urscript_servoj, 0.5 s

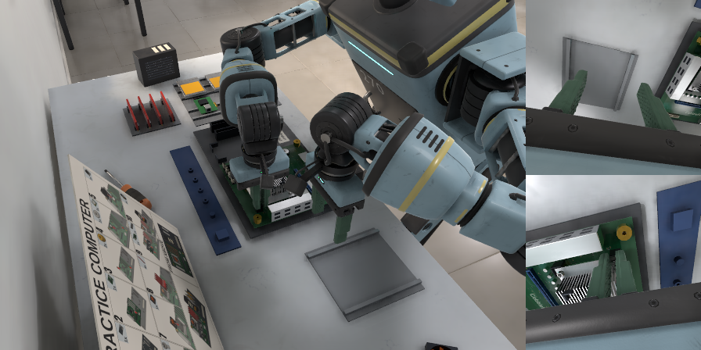R joints 114 -6 -86 74 -98 93 -11, 485 107 55, 0 -1 -100, 100 0 0, 8. L joints 116 62 -71 121 96 -104 60, 432 293 153, 1 0 -100, 1 -100 0, 67. Torso joints 357. Base. Camera 739 734 732, -29 -69 -66, -92 40 -2
servoj([1.9895, -0.1025, -1.4986, 1.2890, -1.7071, 1.6239, -0.1852]) # right
rq_move(236) # right
servoj([2.0289, 1.0841, -1.2377, 2.1120, 1.6739, -1.8135, 1.0399]) # left
rq_move(101) # left
set_torso([0.357])
set_base([0.000, 0.000, 0.0000])

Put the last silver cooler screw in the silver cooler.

servoj([1.9892, -0.0999, -1.4986, 1.2950, -1.7070, 1.6244, -0.1819]) # right
rq_move(222) # right
